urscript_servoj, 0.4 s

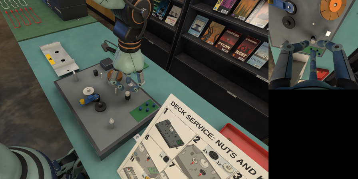R joints 6 0 115 2 53 10, 373 -40 933, 0 0 -100, 96 -29 0, 28, tips 0 -22 147, 19 11 146, -19 11 147. Torso joints 155. Base. Camera 138 -286 1295, 49 45 -75, 72 -69 6
servoj([0.1087, 0.0061, 2.0070, 0.0268, 0.9332, 0.1767])
rq_move(205)
set_thumb([0.000, -0.022, 0.147])
set_index([0.019, 0.011, 0.146])
set_middle([-0.019, 0.011, 0.147])
set_torso([0.155])
set_base([0.000, 0.000, 0.0000])

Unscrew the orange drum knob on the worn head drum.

servoj([0.0840, 0.0013, 1.9882, 0.0213, 0.9574, 0.4344])
rq_move(204)
set_thumb([0.000, -0.023, 0.147])
set_index([0.019, 0.012, 0.146])
set_base([0.000, 0.000, 0.0001])
